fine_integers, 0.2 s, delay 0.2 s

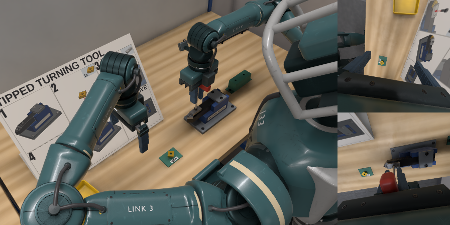R 366 -15 135, 0 0 -100, 3 -100 0, 17. L 365 237 176, 0 0 -100, 100 -1 0, 110. Base. Camera -57 495 785, 49 -46 -74, -68 -73 1
36599,-1496,13451,31400,520,43,1697,36484,23739,17608,-22276,-22130,26,11000,0,0,0

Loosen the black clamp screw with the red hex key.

36458,-1302,13356,28419,13432,-59,0,36515,23739,17628,-22304,-22104,46,11000,2,2,0
